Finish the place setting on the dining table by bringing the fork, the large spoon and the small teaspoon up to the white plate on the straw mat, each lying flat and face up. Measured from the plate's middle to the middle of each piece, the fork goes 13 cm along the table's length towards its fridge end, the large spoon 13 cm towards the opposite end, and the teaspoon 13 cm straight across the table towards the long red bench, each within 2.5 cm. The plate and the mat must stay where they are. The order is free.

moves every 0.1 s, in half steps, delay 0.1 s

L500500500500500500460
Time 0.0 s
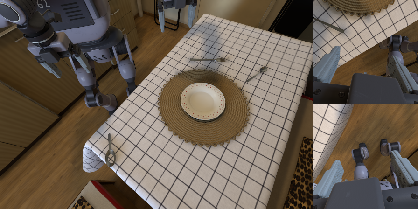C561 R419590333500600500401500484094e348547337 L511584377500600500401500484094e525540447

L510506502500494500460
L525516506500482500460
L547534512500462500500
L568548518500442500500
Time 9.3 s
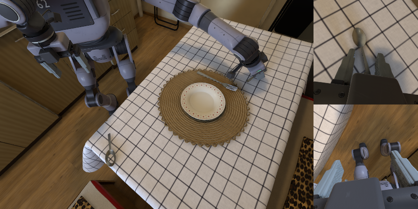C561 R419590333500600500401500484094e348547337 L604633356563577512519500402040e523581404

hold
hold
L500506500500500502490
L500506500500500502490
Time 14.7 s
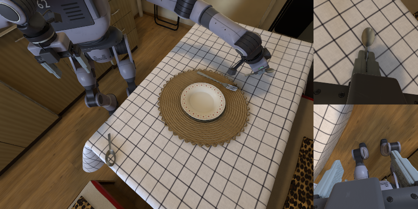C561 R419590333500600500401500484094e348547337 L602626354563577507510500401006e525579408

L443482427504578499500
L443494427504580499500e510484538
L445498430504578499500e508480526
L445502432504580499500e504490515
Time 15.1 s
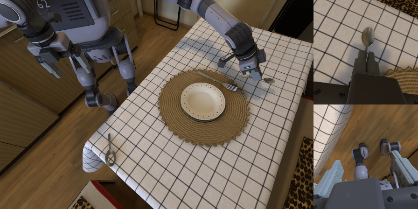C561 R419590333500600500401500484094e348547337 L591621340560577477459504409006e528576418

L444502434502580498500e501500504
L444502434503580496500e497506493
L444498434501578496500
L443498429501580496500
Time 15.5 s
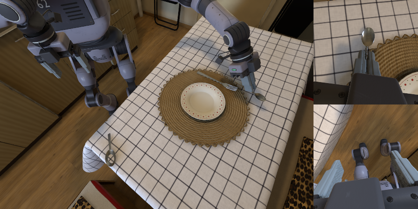C561 R419590333500600500401500484094e348547337 L580621326540577450417507445006e528575419

L443502429501578494500
L445506432501570494500
L450508439499560494500
L461516455499544496500
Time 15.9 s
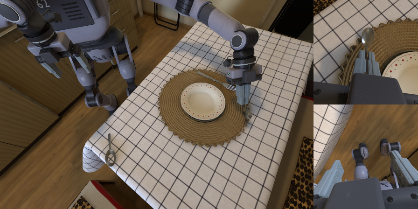C561 R419590333500600500401500484094e348547337 L569622312511576436401510496006e524579408

L474520471500526498500
L488514488500512498500
L495506495
hold
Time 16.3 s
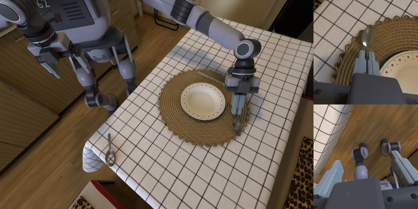C561 R419590333500600500401500484094e348547337 L563625304497576435402512518006e520581397

L500500500
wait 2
L502500500
hold
L502500500
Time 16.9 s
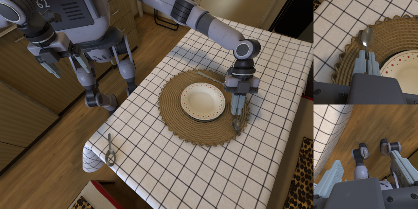C561 R419590333500600500401500484094e348547337 L563625305498576435402512518006e520581397

hold
hold
hold
L498514502
L498528502
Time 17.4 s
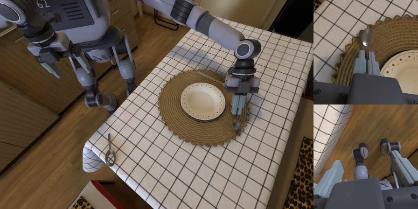C561 R419590333500600500401500484094e348547337 L563625305498576435402512518006e520580397

L500532500
L502526500500500500514
L502514500500502500508
L500506500
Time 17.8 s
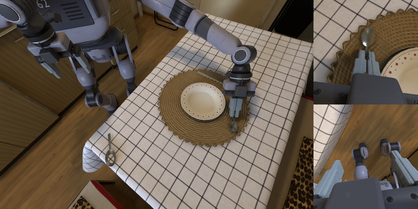C561 R419590333500600500401500484094e348547337 L563631305497576435402512518006e519582396

hold
L500502500
hold
hold
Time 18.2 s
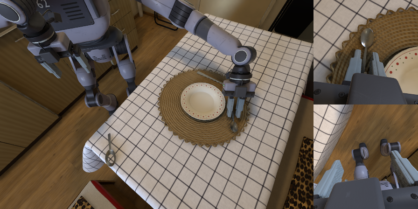C561 R419590333500600500401500484094e348547337 L563631305497576435403512519020e518582395

L500498500500500500504
hold
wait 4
L498502500
hold
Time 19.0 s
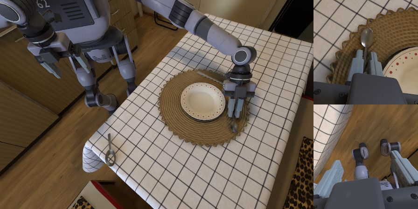C561 R419590333500600500401500484094e348547337 L563631305497576435403512519014e518582395

hold
hold
L500480500
L496458499500498500500
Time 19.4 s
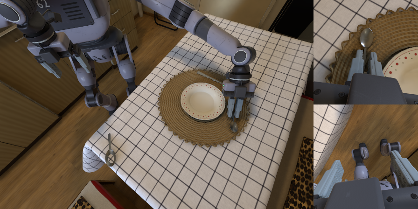C561 R419590333500600500401500484094e348547337 L563631305497576435403512519014e518583395

L474438496504496501500
L444436493508494501527
L411452487510492502500
L389476485512488500500e513490520
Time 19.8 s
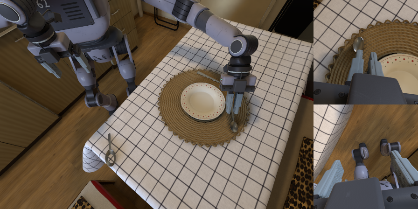C561 R419590333500600500401500484094e348547337 L555619303499578438402511516014e522580401

L377492481516488503500
L378496479516486503500
L376498475516486503500
L376500477516486503500
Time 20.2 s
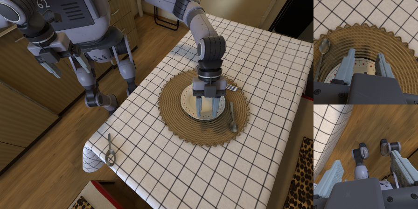C561 R419590333500600500401500484094e348547337 L530617300504584447401509508041e522579401

L378500479515486505500
L375502483517486505500
L375500483517486505500
L379496481517486505500
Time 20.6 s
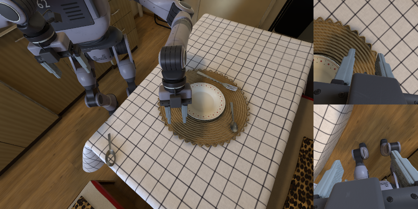C561 R419590333500600500401500484094e348547337 L504617295506590457400506498041e516582390

L377496483517486505500e441496429
L375496483515486505500e435492430
L375498485515486507500
L375500485515486507500
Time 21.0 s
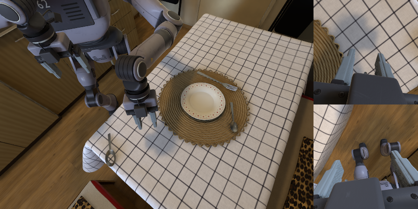C561 R419590333500600500401500484094e348547337 L479616292507595469401504489041e504581375

L377500485515488507500
L377500483513490506500
L389502483511490504500
L409508486508492503500
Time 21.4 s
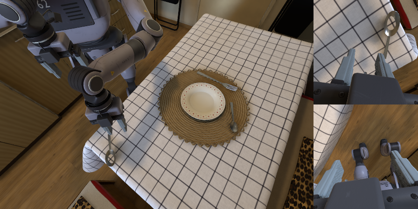C561 R419590333500600500401500484094e348547337 L453616288505598479402501480041e485580363

L439516492506494503500
L463522494
L482516497
L494506499
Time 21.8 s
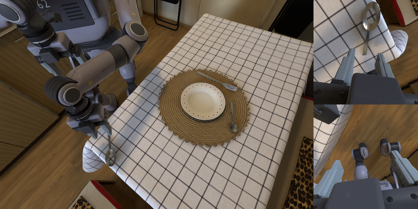C561 R419590333500600500401500484094e348547337 L441620286504599483403500477041e473579358

hold
hold
L503524496
L505548495500498500500
L505562493
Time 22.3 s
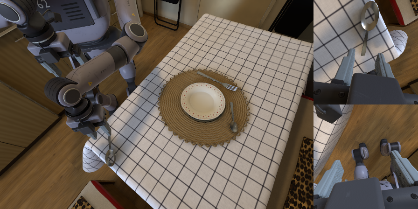C561 R419590333500600500401500484094e348547337 L441621286504598483403500477041e472580358

L505556493500498500500
L503542494
L501526496
L498512498
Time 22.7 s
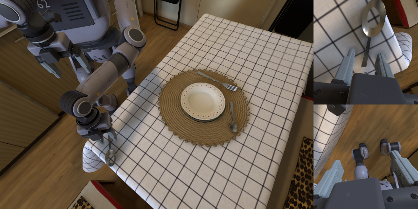C561 R419590333500600500401500484094e348547337 L442633285505599484403500475041e470584359

hold
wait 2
L500500500500500500460
hold
hold
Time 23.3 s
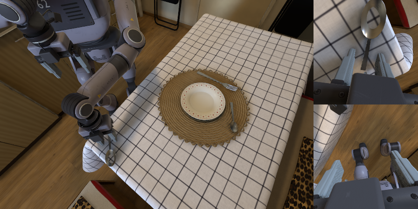C561 R419590333500600500401500484094e348547337 L442634284505599483403500475041e469584359

hold
hold
hold
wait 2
L502488500
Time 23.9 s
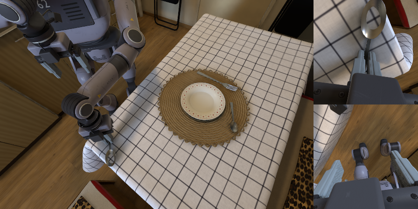C561 R419590333500600500401500484094e348547337 L442634284505598483403500475009e469584359

L504468501e511482496
L524450504500494500500
L559444512500486500500
L593454516500476502500
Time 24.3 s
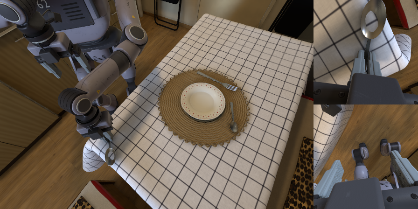C561 R419590333500600500401500484094e348547337 L445627285505598483404500473009e472582359

L616474520500470500500
L628490522502466500500
L632496525502464498500
L634496525500462498500e565494533
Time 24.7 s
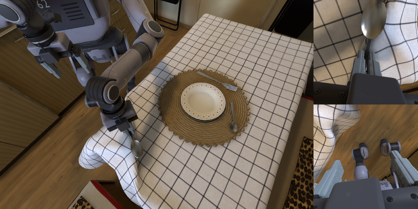C561 R419590333500600500401500484094e348547337 L469622289507599485412499453009e486582364

L632496525500462498500
L630498522500462500500
L630502522500464500500
L620504521500468498500
